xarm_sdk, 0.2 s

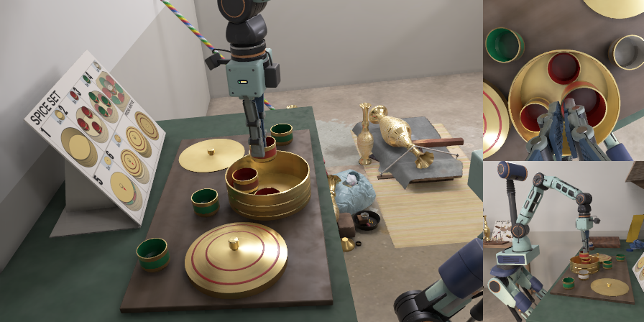R 496 -166 129, 1 0 -100, -37 -93 0, 4. Camera 529 645 567, 0 -87 -50, -99 7 -12
arm.set_servo_cartesian([495.7, -166.4, 128.6, -179.7, -0.6, -21.7])
arm.set_gripper_position(27)

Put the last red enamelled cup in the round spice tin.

arm.set_servo_cartesian([458.2, -160.1, 126.6, -179.9, 0.0, -21.8])
arm.set_gripper_position(0)
